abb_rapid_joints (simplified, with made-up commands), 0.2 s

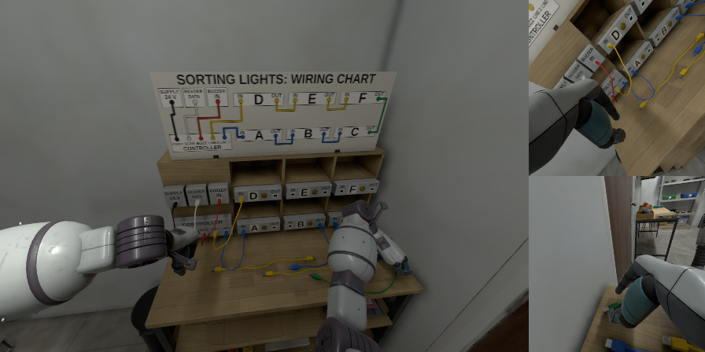R joints 50 -6 28 73 -73 -115 143, 639 -513 47, 6 -59 -81, -100 -9 0, 21, tips 21 29 153, 22 87 155, 9 55 92. L joints 80 66 -78 137 38 -80 61, 543 237 184, 3 18 -98, -99 14 0, 11, tips 22 -36 153, 24 -80 155, 9 -55 93. Torso joints 539. Base. Head 0 29. Camera 157 0 694, 88 0 -48, 0 -100 0
T_ROB_R: MoveAbsJ [50.3,-5.7,27.6,73.4,-72.9,-115.4,143.1], v10, fine, tool0;
T_ROB_R: g_MoveTo 20.9;
T_ROB_R: Set_thumb [20.6,29.3,152.8];
T_ROB_R: Set_index [22.4,86.7,154.5];
T_ROB_R: Set_middle [8.9,54.6,92.4];
T_ROB_L: MoveAbsJ [79.5,66.3,-78.5,136.6,38.4,-80.3,61.3], v10, fine, tool0;
T_ROB_L: g_MoveTo 10.6;
T_ROB_L: Set_thumb [21.6,-36.0,153.4];
T_ROB_L: Set_index [23.5,-79.6,154.7];
T_ROB_L: Set_middle [8.6,-54.6,92.7];
Set_torso [539.3];
Set_base [0.0,0.0,0.0];
Set_head [-0.1,28.7];

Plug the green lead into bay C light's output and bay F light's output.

T_ROB_R: MoveAbsJ [50.3,-5.8,27.6,73.5,-73.0,-115.5,143.0], v20, fine, tool0;
T_ROB_R: g_MoveTo 16.9;
T_ROB_R: Set_thumb [21.6,32.3,152.8];
T_ROB_R: Set_index [22.4,84.7,154.5];
T_ROB_R: Set_middle [8.9,54.6,92.6];
T_ROB_L: Set_thumb [21.6,-35.6,153.3];
T_ROB_L: Set_index [23.4,-79.5,154.7];
T_ROB_L: Set_middle [8.6,-54.6,92.9];
